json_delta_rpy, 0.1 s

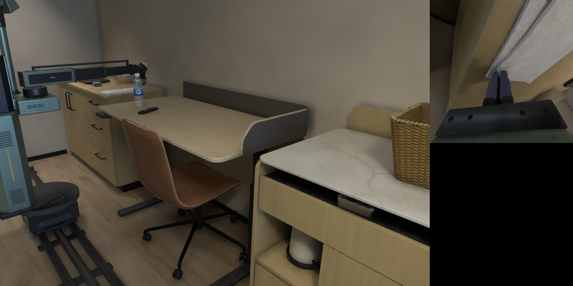R 868 158 456, 1 43 -90, -69 66 30, 3. Base. Camera -420 -2339 915, 61 72 -33, 76 -65 0

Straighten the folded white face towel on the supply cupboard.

{"arm": {"position": {"x": 0.3, "y": 0.2, "z": 0.4}, "grip": 0.29}}
